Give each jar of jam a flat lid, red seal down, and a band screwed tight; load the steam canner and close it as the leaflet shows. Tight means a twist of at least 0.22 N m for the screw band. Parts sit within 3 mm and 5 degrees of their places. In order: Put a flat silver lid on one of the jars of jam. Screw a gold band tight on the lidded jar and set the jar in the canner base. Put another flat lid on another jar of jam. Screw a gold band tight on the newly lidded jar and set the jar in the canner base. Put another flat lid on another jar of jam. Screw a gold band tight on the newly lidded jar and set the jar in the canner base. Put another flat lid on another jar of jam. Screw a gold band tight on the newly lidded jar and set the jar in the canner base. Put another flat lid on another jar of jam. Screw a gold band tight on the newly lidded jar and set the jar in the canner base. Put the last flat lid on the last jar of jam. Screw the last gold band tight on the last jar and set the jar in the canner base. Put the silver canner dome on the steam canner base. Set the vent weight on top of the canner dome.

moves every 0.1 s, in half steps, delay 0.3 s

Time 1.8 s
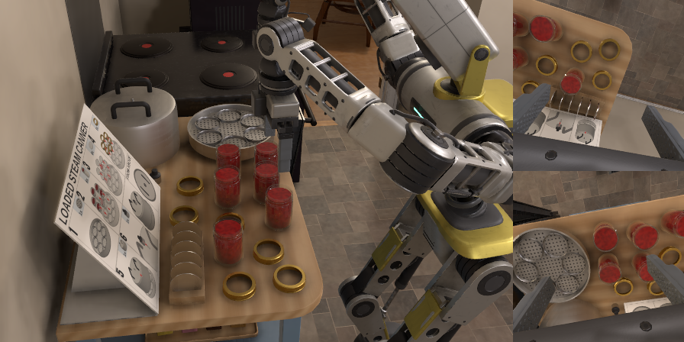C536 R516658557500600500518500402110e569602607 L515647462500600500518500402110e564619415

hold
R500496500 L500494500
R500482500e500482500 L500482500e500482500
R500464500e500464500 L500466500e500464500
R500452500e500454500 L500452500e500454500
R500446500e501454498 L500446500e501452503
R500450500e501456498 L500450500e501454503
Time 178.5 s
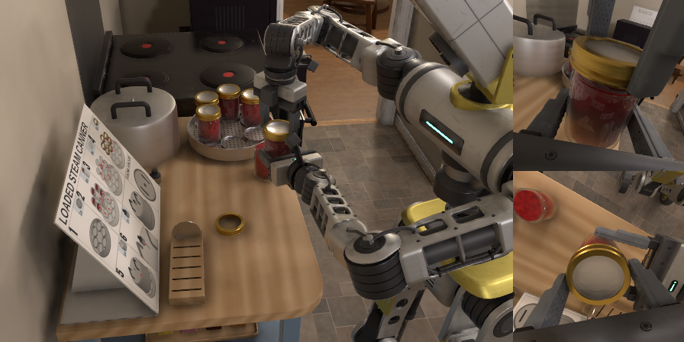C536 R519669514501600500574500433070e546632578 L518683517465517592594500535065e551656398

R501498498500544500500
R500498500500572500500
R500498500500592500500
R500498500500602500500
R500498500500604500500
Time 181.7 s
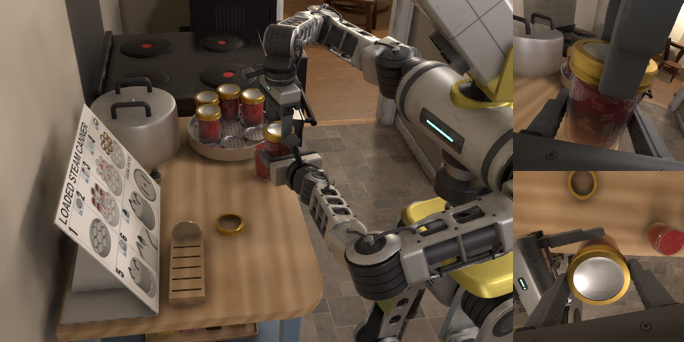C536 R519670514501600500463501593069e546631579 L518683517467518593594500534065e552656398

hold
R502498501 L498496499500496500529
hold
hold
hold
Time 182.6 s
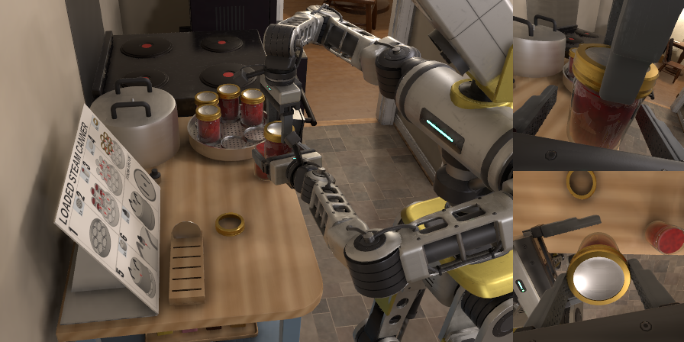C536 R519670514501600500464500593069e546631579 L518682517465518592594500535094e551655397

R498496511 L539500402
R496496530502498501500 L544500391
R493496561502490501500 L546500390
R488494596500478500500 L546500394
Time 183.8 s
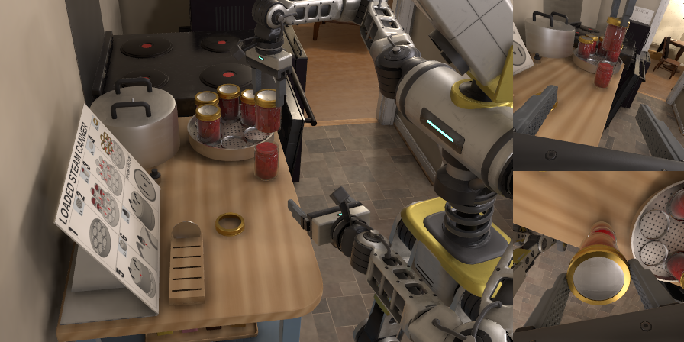C536 R513668558501600500426501567069e579621587 L536682470465518592593500536094e579656353

R489506580502478501500 L500500500
R491508553503488499500
R493506531
R496504518500498500500
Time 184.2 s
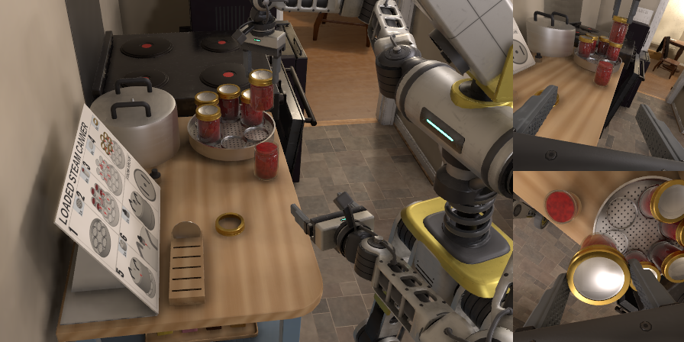C536 R510668583501600501410500544069e582621587 L537682468465518592594500535094e581656352

R496502510
R498498503
hold
hold
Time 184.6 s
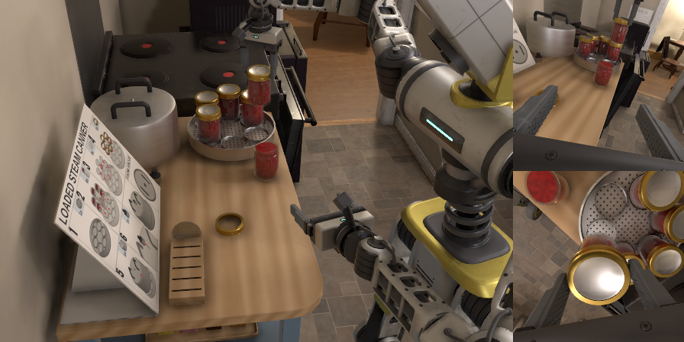C536 R509670590501600502409500541069e581621587 L537682468465518592594500535094e581657352

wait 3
R499498497 L501502498
L501504498
hold
hold
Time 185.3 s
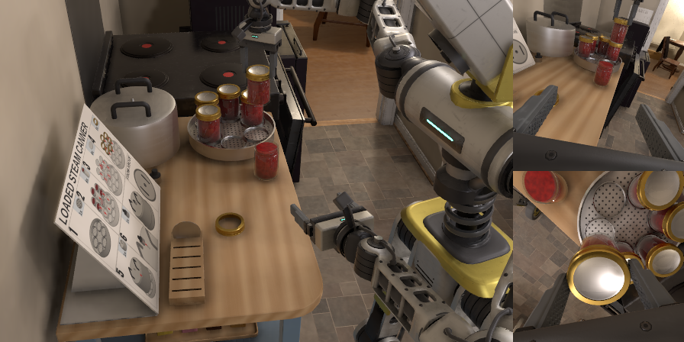C536 R509670590501600502409500541069e580621587 L537682468465518592594500535094e581657352

hold
R497514498e493514500 L500502500
R492532498
R492548498
R497558501
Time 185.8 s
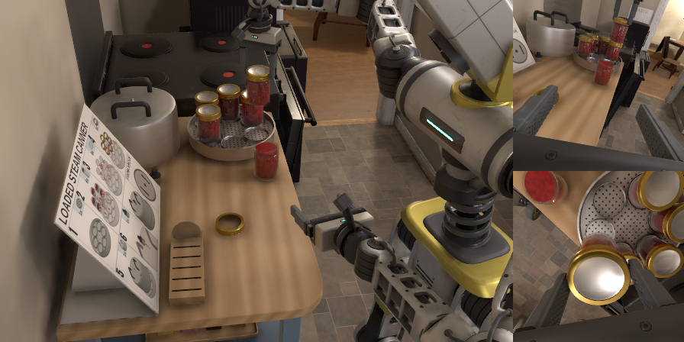C536 R509671590501600502409500541069e580622587 L537683468465518592594500535094e581657352

R500564500
R501562498
R501556498
R503546499
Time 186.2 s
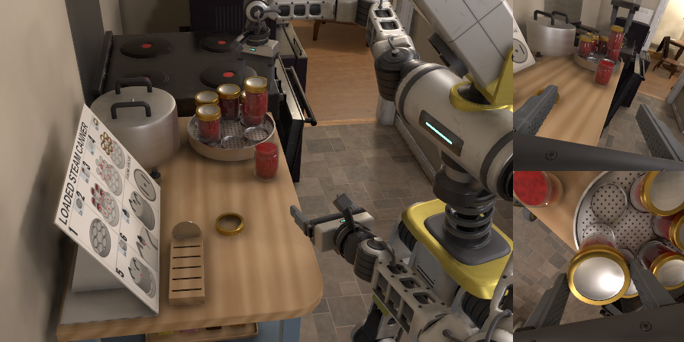C536 R507682589501600502409500541069e579623587 L537683468465518592594500535094e581657351

R501532498
R498522499
R498514499
R500508500
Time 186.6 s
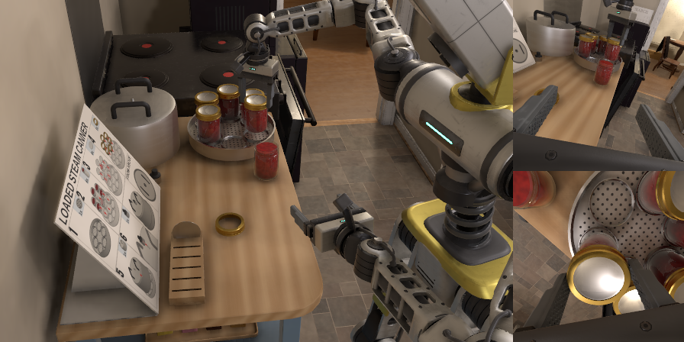C536 R507694589501600502409500541069e577623587 L537683468465518592594500535094e581657351

R502502501
hold
hold
hold
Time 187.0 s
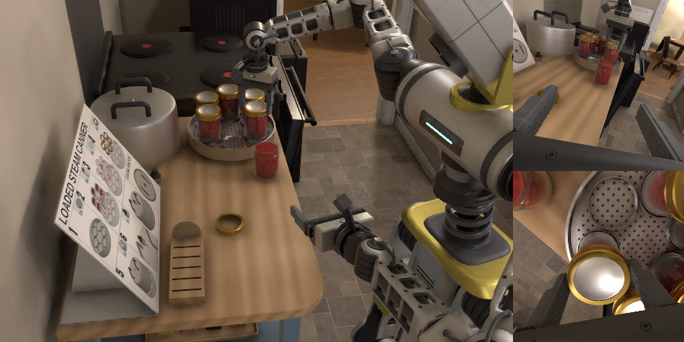C536 R507698589501600502409500541069e577623587 L537683468465518592594500535094e581657351

hold
hold
R500494500
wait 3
R502502501
R503504499
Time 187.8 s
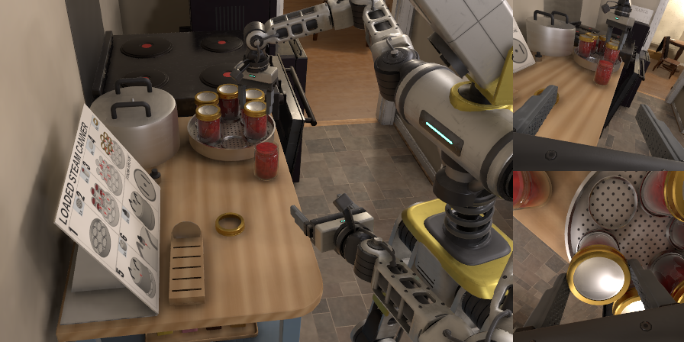C536 R507697589501600502409500541069e577623587 L537683468465518592594500535094e581657351

R503504499
R501502498500500500514
R500502500
hold
hold
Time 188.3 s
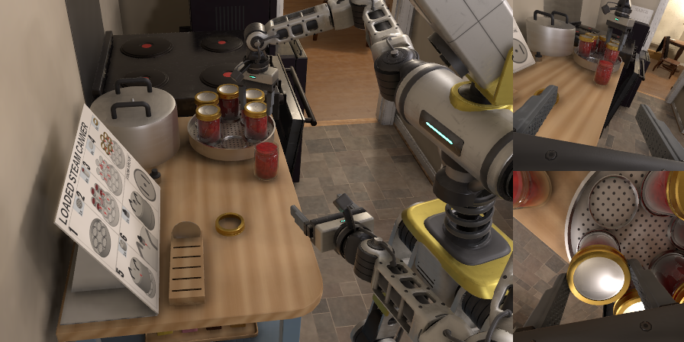C536 R507698589500600502409500541069e577623587 L537683468465518592594500535094e581657351

R500496500
R500478500e506508501
R500456500e513504501
R500432500
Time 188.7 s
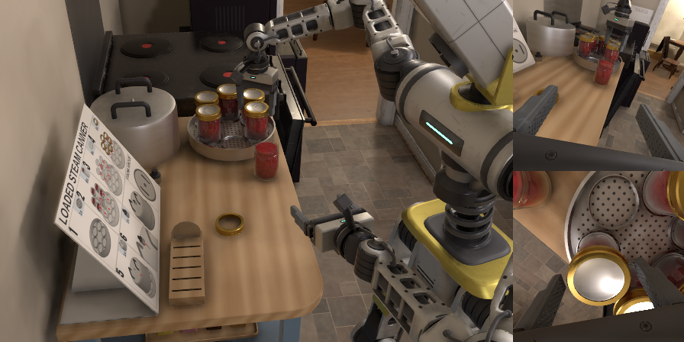C536 R507698589501600502409500541083e576623587 L537683468465518592594500535094e581657351

R501422498
R501432498
R502452501
R499470502
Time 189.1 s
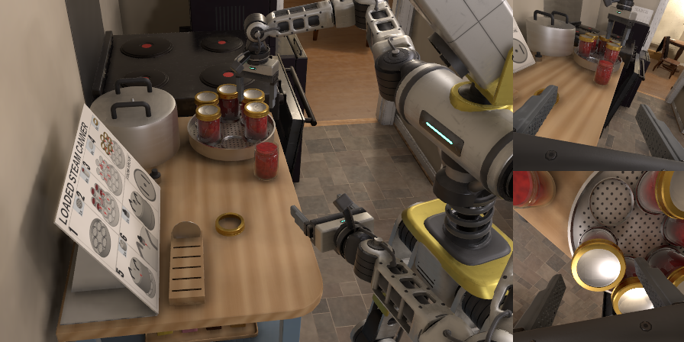C536 R507687589500600502409500541083e579623587 L537683468465518592594500535094e581657351

R500482500
R498492499
hold
R500500500
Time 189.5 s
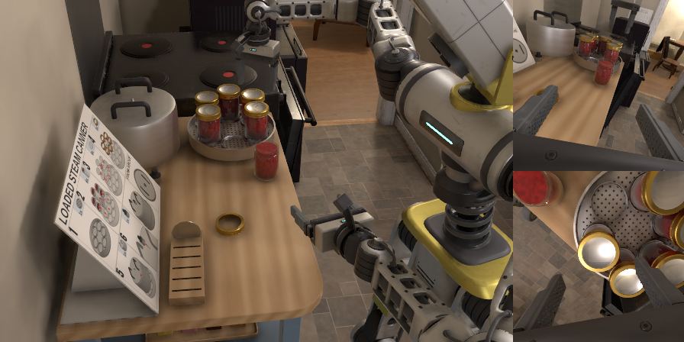C536 R507678589501600502409500541083e579622587 L537683468465518592594500535094e581657351

hold
B500500501
B500500511
B500500528
L501500498 B500500545
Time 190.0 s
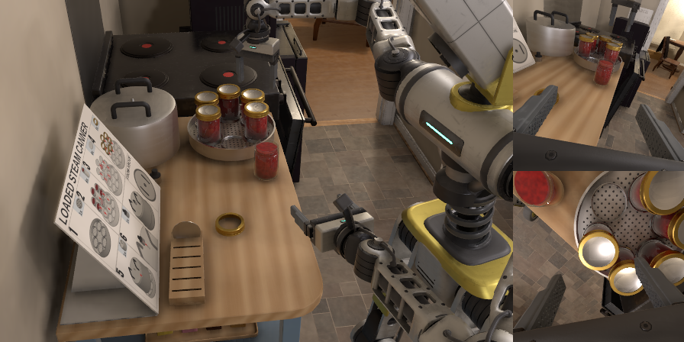C536 R507677589501600502409500541083e579622587 L537683468465518592593500536094e581657351

R498500496 B500500555
B500500555
B500500546
B500500529
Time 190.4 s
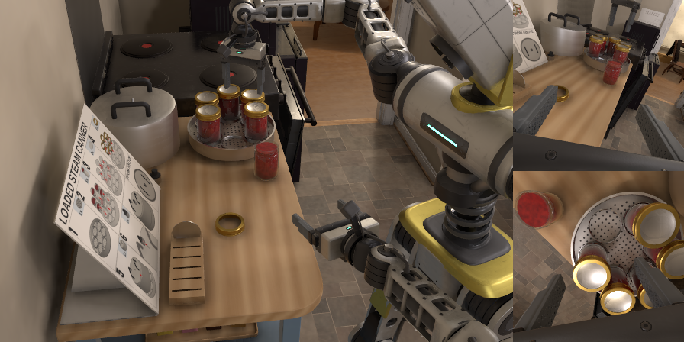C536 R494677576500600502405500530083e565622582 L537683459455518587589500546094e594657348

R501500503
R502500504
hold
R500500500
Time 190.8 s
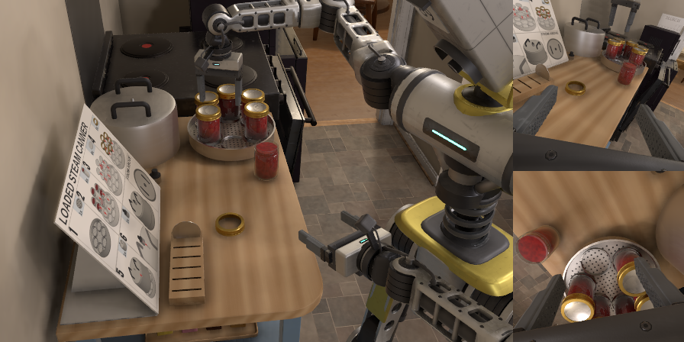C536 R484677564500600502402500520083e554622577 L538683452447518583584500554094e606657347

hold
hold
hold
R497506482 L487500511
R494512456502500501500 L472500523
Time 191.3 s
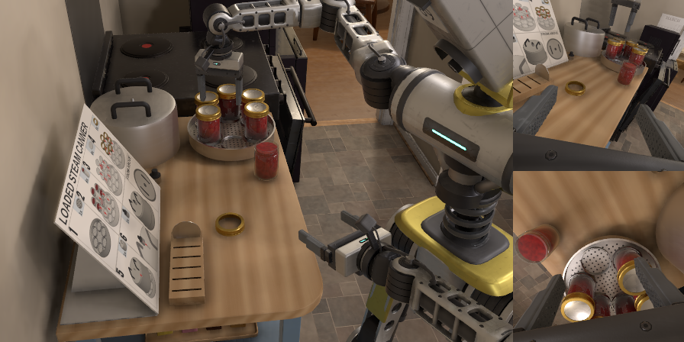C536 R484677565500600502402500521083e555622577 L538683452447518583584500554094e605657347

R487522426507496500500 L450500540
R482528402512494500500 L436500550
R481532390518490502500 L437500548
R481534385522488502500 L447500540500498500500
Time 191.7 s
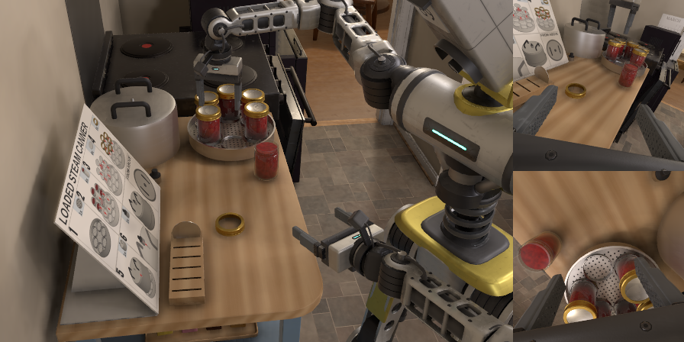C536 R483680556500600504402499520083e551623576 L532683457447518583584500554094e597657351

R479534384525488501500 L463498529
R478534383526488500500 L474498519
R478534383526486500500 L483500513
R479534381526486500500e400558399 L489500507
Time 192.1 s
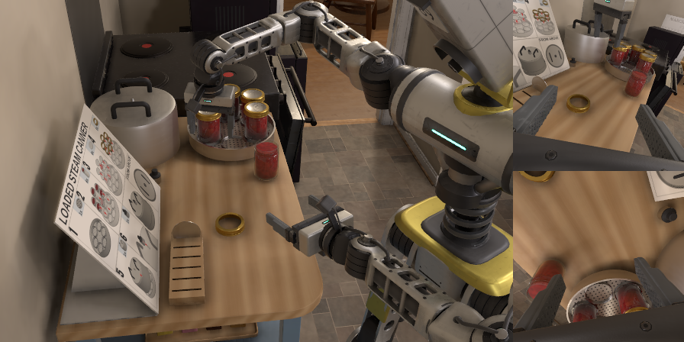C536 R478687532499598520401496512083e533629569 L521683466447518583584500554094e585657359

R482534381527488498500 L495498504
R481532378525488497500e420542371
R481534378525486497500e433518365
R480532383524488499500e444494358
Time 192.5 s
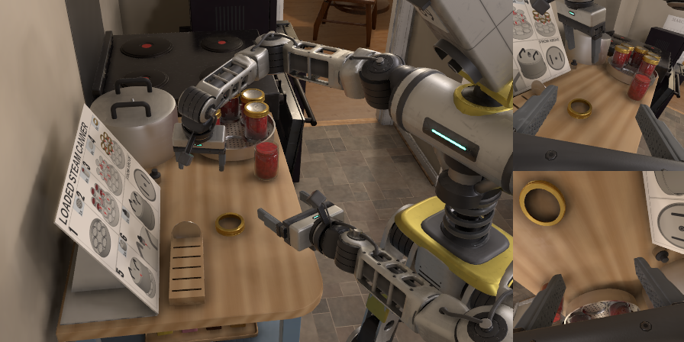C536 R474694507497592539400496502083e512642548 L519683468446518583584500554094e583657362

R483530398520490498500e461484368
R485530421513494498500e479486396
R490528452506496499500e491490434
R492528474503498499500e496492457
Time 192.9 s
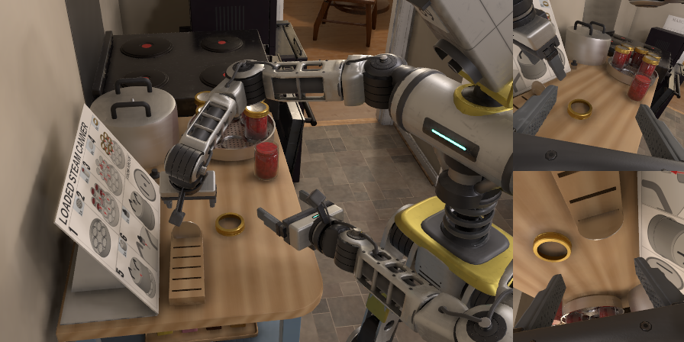C536 R469701483496584554400499493083e500643519 L519683468446518582584500555094e583656362

R496522491e498494480
R497514501e499494494
R498506503
hold
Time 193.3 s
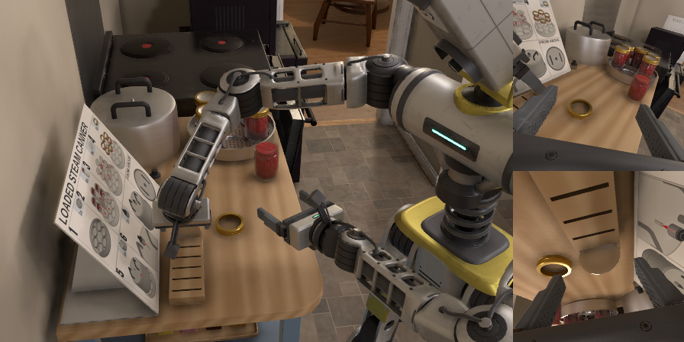C536 R468707476496582557400500492083e498641508 L519683468446518582584500555094e583656362

hold
hold
hold
hold
hold
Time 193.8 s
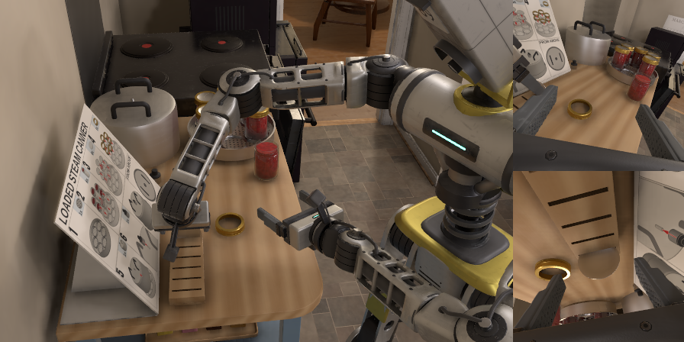C536 R467707476495582557400500491083e498641508 L519683468446518583584500555094e583656362

R502502501
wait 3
R499512509
R497526520
R496536526 L499500502
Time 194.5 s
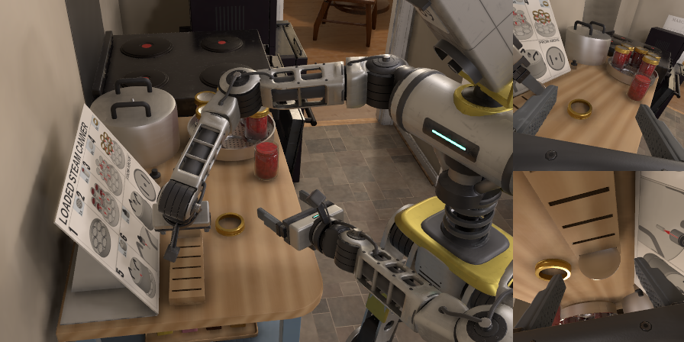C536 R468708476495582557400500491083e498641508 L519683468446518583584500555094e583656362

R496538526
R497532524
R497526520
R499516513
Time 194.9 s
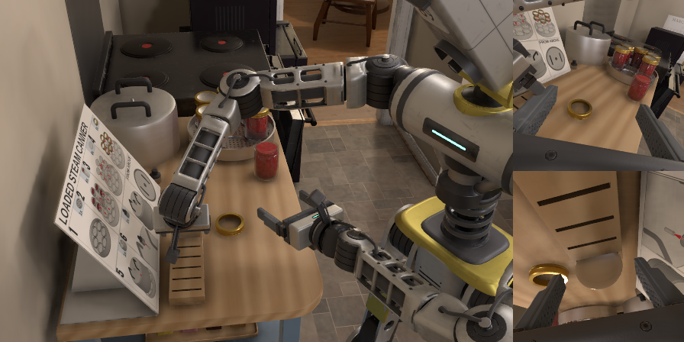C536 R467714481495582557400500492083e499644511 L519683468446518583584500555094e583656362

R499512509
hold
hold
hold
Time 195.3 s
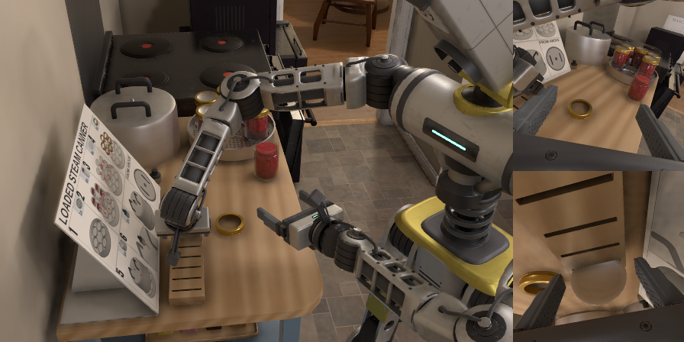C536 R467719484495582557400500491083e499645512 L519683468446518583584500555094e583656362

R500500500500498500477
hold
hold
hold
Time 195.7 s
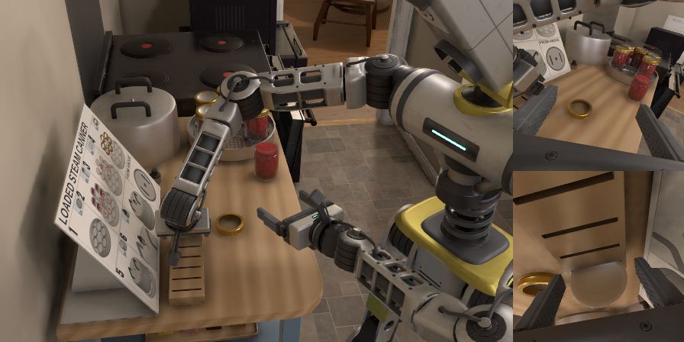C536 R467719484495582557400500491068e499645513 L519683468446518583584500555094e583656362

hold
R500500500500502500496
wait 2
R501480498
R502458501
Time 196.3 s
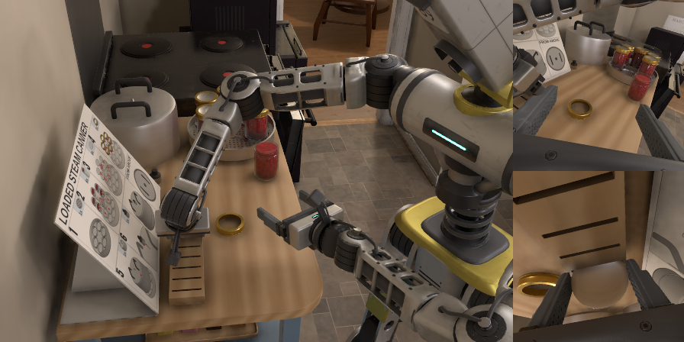C536 R466719485495582557400500491063e499645512 L519683468446518583584500555094e583656362

R505430510
R510414525496498495500
R523422547483494482500
R538444568469490467500
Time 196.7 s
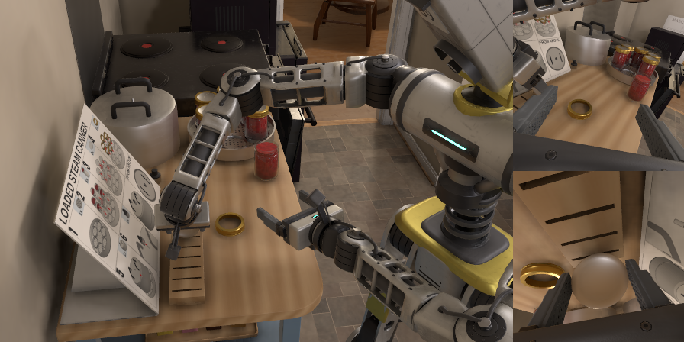C536 R467711485495582557400500491063e499641516 L519683468446518583584500554094e583656362

R550470587460486459500
R557486598453484457500
R561496603448482459500
R562500601441480459500
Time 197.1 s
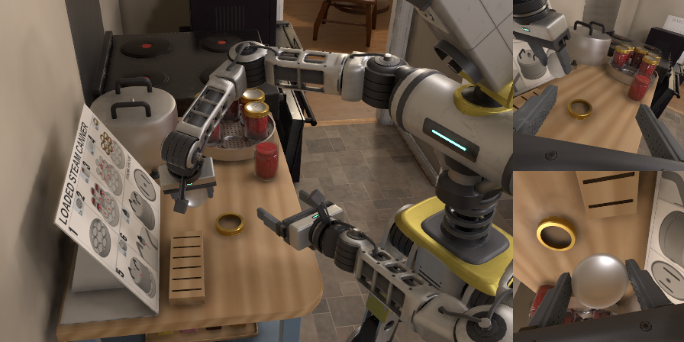C536 R474698498509592539403517482063e505635538 L519683468446518583584500554094e583656362

R560500600437480461500
R556498600434480466500
R556496600431480472500
R557494603430482476500
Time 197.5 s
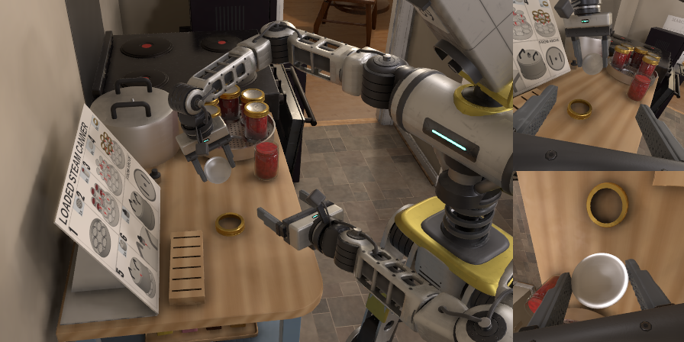C536 R488697520533594502415531458063e525634563 L519683468446518583584500554094e583656362

R555492602431484479500e549498528
R553492598435488484500e527506514 Le500500500
R542496584451492491500 L500500500
R534502568470494496500
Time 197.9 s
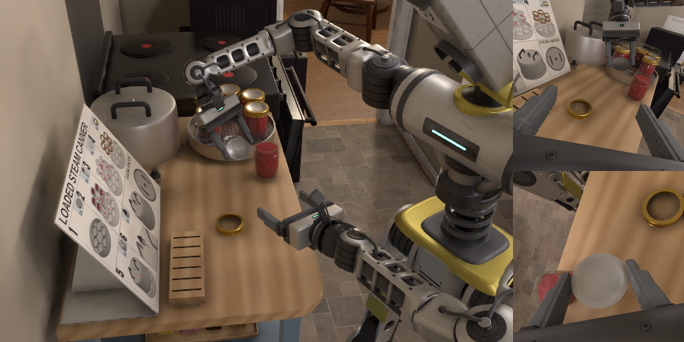C536 R500696542551577462426517435063e540632572 L519683468446518583584500555094e583656362

R525508548483494497500
R513512532489496498500
R507514516494498499500
R503512507
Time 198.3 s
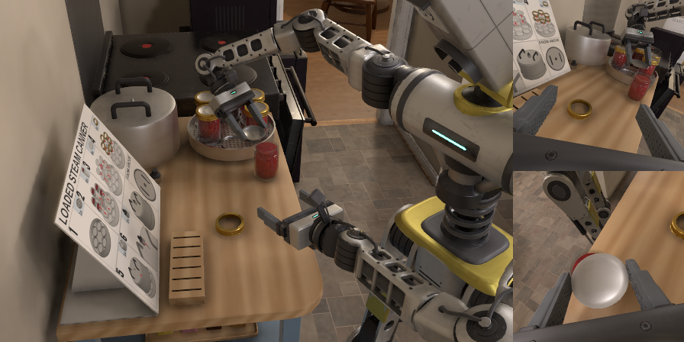C536 R507696557556562445429502429063e541633573 L519683468446518583584500555094e583656362

hold
R500504500
hold
hold
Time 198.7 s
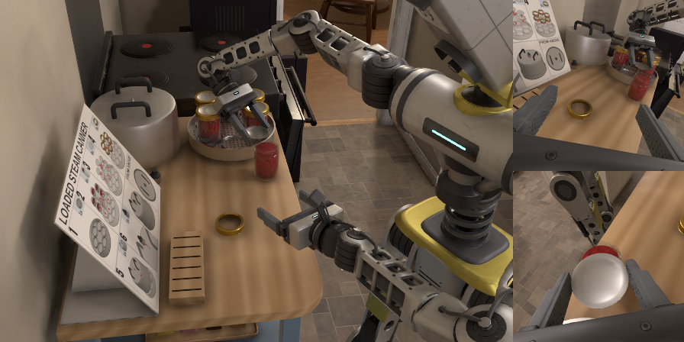C536 R508698559557560444430500429063e539633572 L519683468446518583584500555094e583656362

hold
R514500485
R527502472
R530504469
R526508473
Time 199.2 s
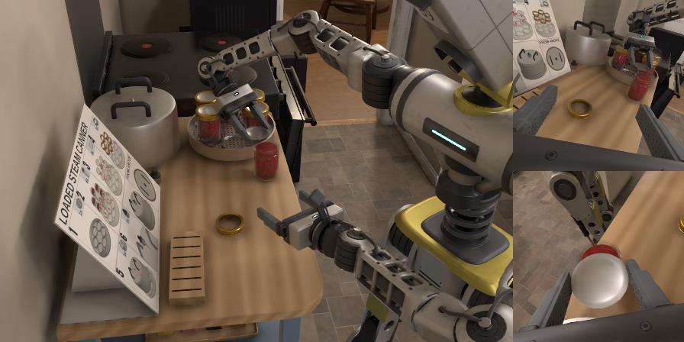C536 R509698558557560444430500429063e541633573 L519683468446518583584500555094e583656362

R516510482
R507510493
R503506499
hold
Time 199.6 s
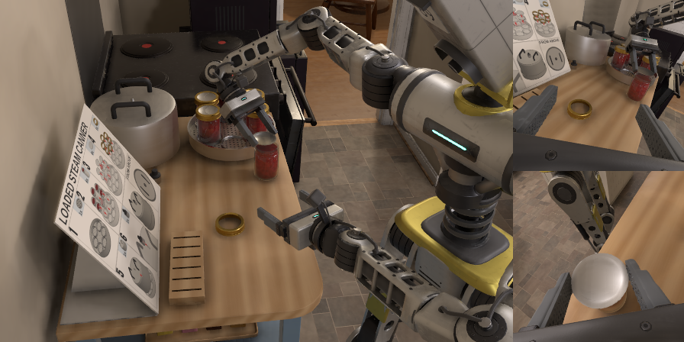C536 R514700552557560444430500429063e546632575 L519683468446518583584500555094e583656362

hold
R500500500500500500514
R500500500500500500513
hold
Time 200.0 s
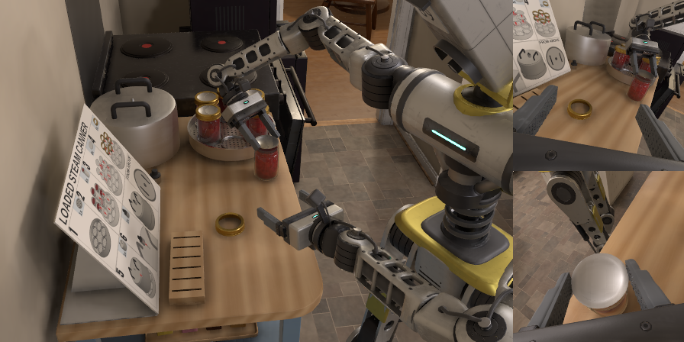C536 R515701552557560444430500429063e546632575 L519683468446518583584500555094e583656362

hold
R498498499
R492484505
R486470508500500500512
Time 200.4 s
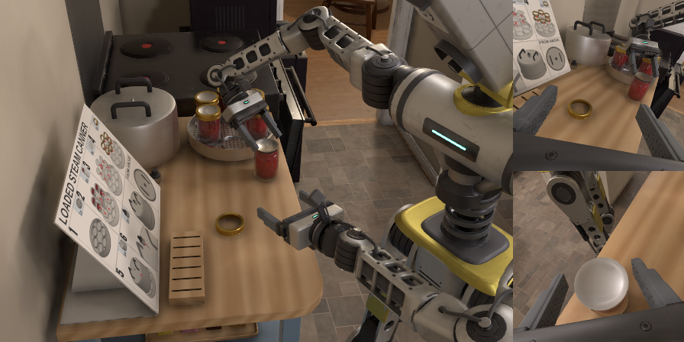C536 R515701552557560444430500429076e546632575 L519683468446518583584500555094e583656362

R479466499
R475470480502500504500
R471490445513502513500
R470512416525504520500e513500506
